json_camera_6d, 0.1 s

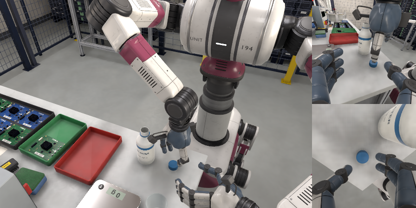R 65 171 791, -2 74 67, -42 -62 66, 47, tips 0 -33 145, 23 32 146, 0 32 146, -23 103 129. L 106 214 682, -69 -30 65, 71 -45 55, 83, tips 0 51 145, 23 -50 147, 0 -50 147, -23 -50 147. Camera 697, -1 -78 -63
{"right": {"position": [0.065, 0.171, 0.791], "rotation": [-0.906, 0.272, -0.324, -0.423, -0.616, 0.665], "gripper": 0.047, "thumb": [0.000, -0.033, 0.145], "index": [0.023, 0.032, 0.146], "middle": [0.000, 0.032, 0.146], "ring": [-0.023, 0.103, 0.129]}, "left": {"position": [0.106, 0.214, 0.682], "rotation": [-0.131, -0.842, -0.523, 0.707, -0.449, 0.546], "gripper": 0.083, "thumb": [0.000, 0.051, 0.145], "index": [0.023, -0.050, 0.147], "middle": [0.000, -0.050, 0.147], "ring": [-0.023, -0.050, 0.147]}}

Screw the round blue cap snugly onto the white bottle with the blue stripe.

{"right": {"position": [0.065, 0.183, 0.801], "rotation": [-0.906, 0.272, -0.325, -0.423, -0.616, 0.665], "gripper": 0.047, "thumb": [0.000, -0.033, 0.145], "index": [0.023, 0.032, 0.146], "middle": [0.000, 0.032, 0.146], "ring": [-0.023, 0.103, 0.129]}, "left": {"position": [0.106, 0.214, 0.682], "rotation": [-0.131, -0.842, -0.523, 0.707, -0.449, 0.546], "gripper": 0.084, "thumb": [0.000, 0.052, 0.145], "index": [0.023, -0.050, 0.147], "middle": [0.000, -0.050, 0.147], "ring": [-0.023, -0.050, 0.147]}}
